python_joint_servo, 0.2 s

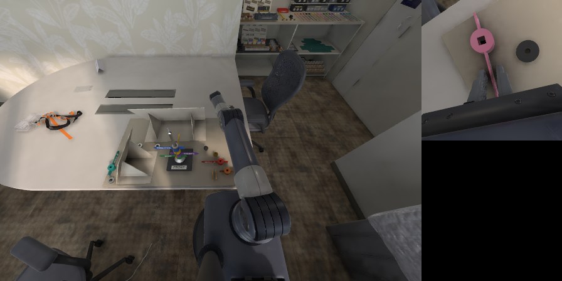R joints -10 94 13 -23 83 -63, 709 28 31, -8 -41 -91, -98 20 0, 19. Torso joints 545. Base. Head 0 56. Camera 13 154 818, 56 0 -83, 0 -100 0
arm.servo_j([-0.177, 1.642, 0.231, -0.404, 1.446, -1.101])
arm.gripper.move(0.019)
torso.move(0.545)
base.move(0.000, 0.000, 0.000)
head.move(-0.002, 0.979)

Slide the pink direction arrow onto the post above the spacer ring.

arm.servo_j([-0.177, 1.647, 0.230, -0.404, 1.443, -1.100])
